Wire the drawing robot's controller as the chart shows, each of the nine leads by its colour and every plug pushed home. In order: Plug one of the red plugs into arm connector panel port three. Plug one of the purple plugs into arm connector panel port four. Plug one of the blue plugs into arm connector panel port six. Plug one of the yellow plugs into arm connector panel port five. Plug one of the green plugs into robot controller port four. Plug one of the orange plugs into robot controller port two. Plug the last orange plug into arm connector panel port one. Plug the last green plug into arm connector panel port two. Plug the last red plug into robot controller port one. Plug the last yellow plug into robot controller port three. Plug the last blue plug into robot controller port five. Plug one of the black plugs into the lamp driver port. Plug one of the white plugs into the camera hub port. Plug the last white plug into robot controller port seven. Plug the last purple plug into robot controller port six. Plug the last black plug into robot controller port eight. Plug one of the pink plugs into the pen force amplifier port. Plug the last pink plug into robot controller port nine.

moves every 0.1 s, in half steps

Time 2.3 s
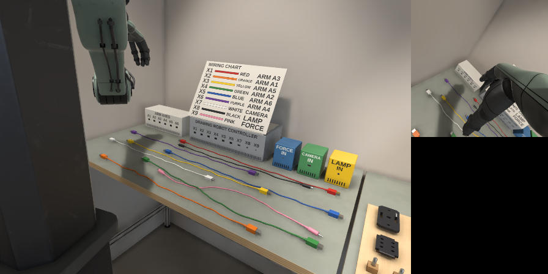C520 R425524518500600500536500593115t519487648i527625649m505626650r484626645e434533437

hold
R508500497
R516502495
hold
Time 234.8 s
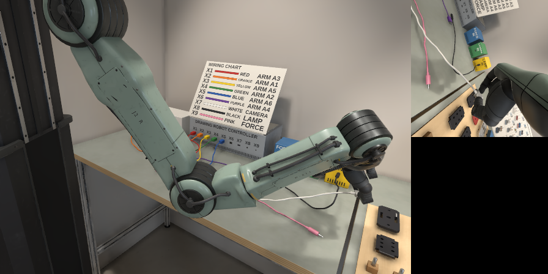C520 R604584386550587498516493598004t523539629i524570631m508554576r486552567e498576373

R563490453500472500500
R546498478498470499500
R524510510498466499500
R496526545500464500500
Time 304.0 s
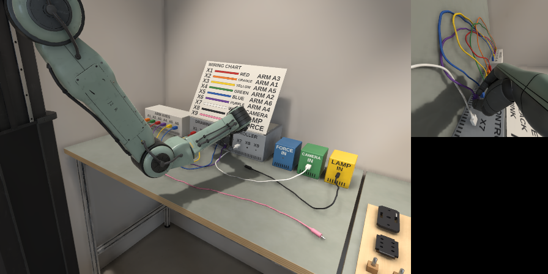C520 R526606514538572558417499555004t520540648i522571649m508554576r486552567e465577416

Rt501505499i500496499
hold
hold
Rt501506499i501494499
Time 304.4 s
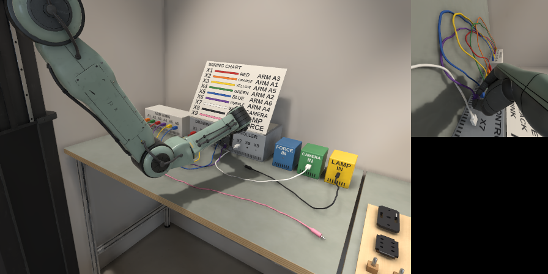C520 R526606514538572558417499556004t520540648i521572650m508554576r486552567e465577416

hold
hold
Rt501507498i501493498
hold
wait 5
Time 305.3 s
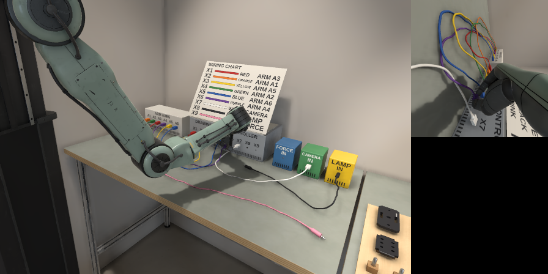C520 R526606514538572558417499556004t520540648i521572650m508554576r486552567e465577416

hold
hold
R503498504504500502500
R507498508504500504500
R509498509506500505500
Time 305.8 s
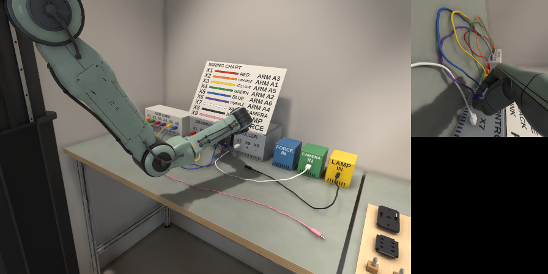C520 R527606515536572560417496555004t520540648i521572650m508554576r486552567e466577416

R509498509506502505500
R505498507
R504498506
R504500506
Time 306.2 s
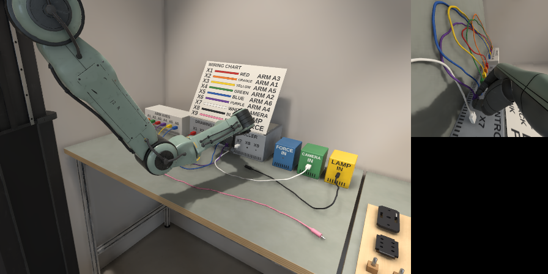C520 R529606517536571561417494556004t520540648i521572650m508554576r486552567e468576417

R504500506
R503500504m500500501r500500501
R504500504500498500500i501492498
Rt500509498i501491497
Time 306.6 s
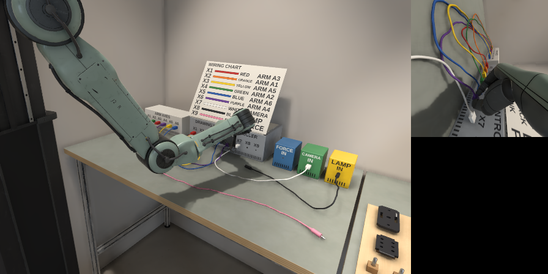C520 R529606518535571561417493555003t521540648i522571650m508554576r486552568e469575417

Rt500510498i501489497
Rt500512497i502488496
Rt500514496i502487496m500500499
Rt500515495i502485495r500500499
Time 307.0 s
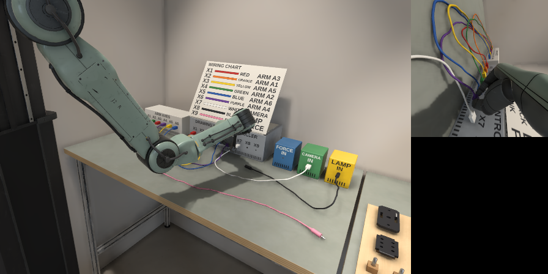C520 R529606518535571561417493555003t520540649i521571650m508554576r486552568e469575418

R500500500
R497500496500502500500
R496500496t501512497i502487496
R494500495t501507498i501492497
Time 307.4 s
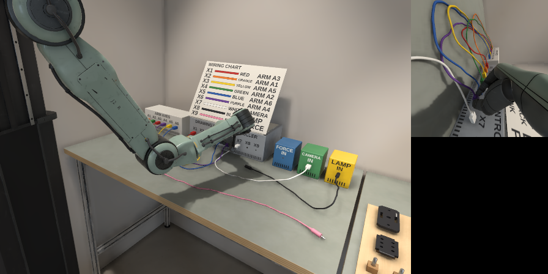C520 R528606517535571561417493556003t519540649i521571650m508554575r486552567e468576417

Rt501506499i501493498
R499500497i501494498m500500501r500500501
Rt501507498
hold
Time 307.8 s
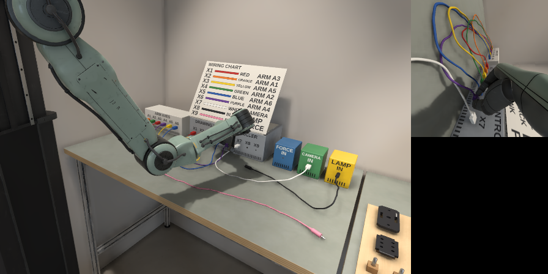C520 R528606517535571561417493556004t519540649i521571650m508554576r486552568e467576416

hold
hold
hold
hold
R503498499499502502500
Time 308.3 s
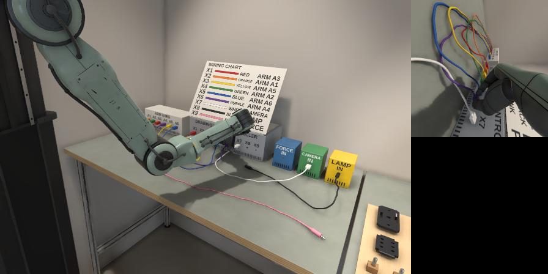C520 R528606517535571560418493556004t519540649i521571650m508554576r486552568e467576416

R505496498
R504498500498502499500
R503500504
R502500505500500500500
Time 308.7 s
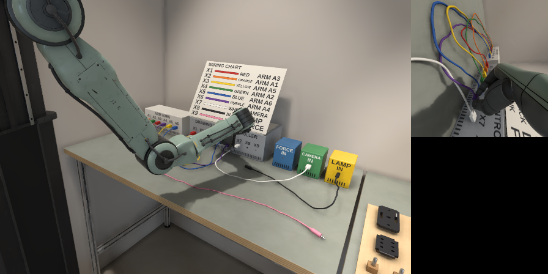C520 R529606517536572559418494557003t520540649i521571650m508554576r486552568e468576417

R504498506
Rt501508498i501492498
R504500504t500509498i501490497
Rt501511497i502489496
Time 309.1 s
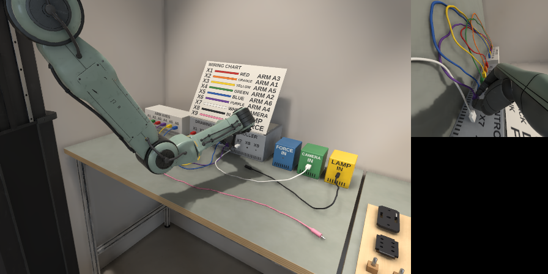C520 R529606517536572559418494557003t521540649i521571650m508554576r486552568e468575417

Rt500512497i502487496
Rt500514496i502486496m500500499
Ri502485495r500500499
hold
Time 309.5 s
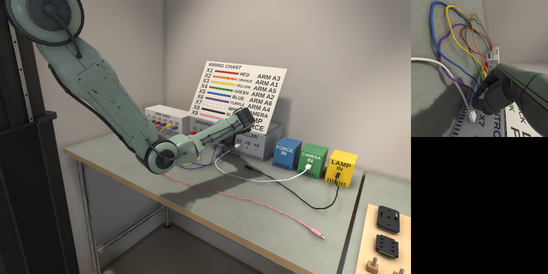C520 R529606517536572559418494557003t521540649i521571650m508554575r486552567e468575417

hold
R502500501
R499500497
R497500496
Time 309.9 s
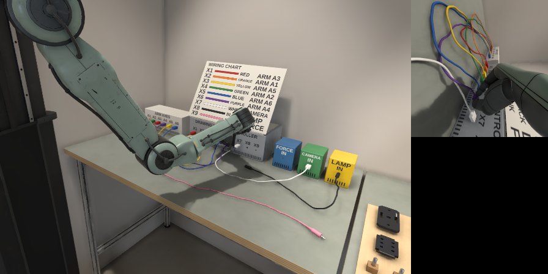C520 R529606516536572559418494557003t520540649i521571650m508554575r486552567e468576417

R496500494t501512496i502488496
Rt501508498i501492498
Rt501506498i501494498
Rm500500501r500500501
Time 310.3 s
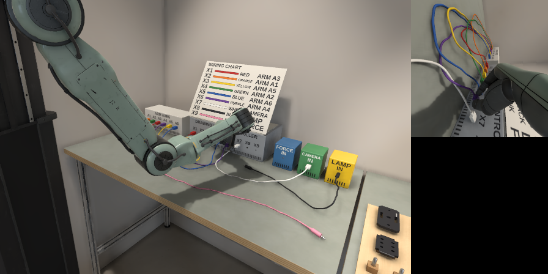C520 R528606516536572559418494557004t519539649i521571650m508554575r486552567e467576416

hold
hold
hold
R497500501
R496504504
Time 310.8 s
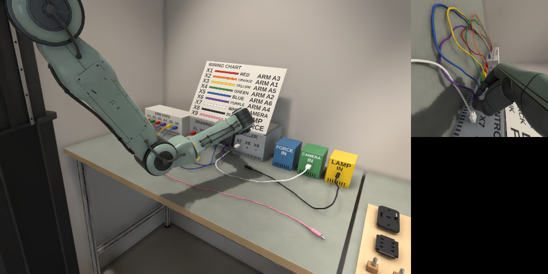C520 R528606516536572559418494557004t519539648i521571650m508554576r486552568e467576416

R494506508
R496504507
R502500505
R504498504
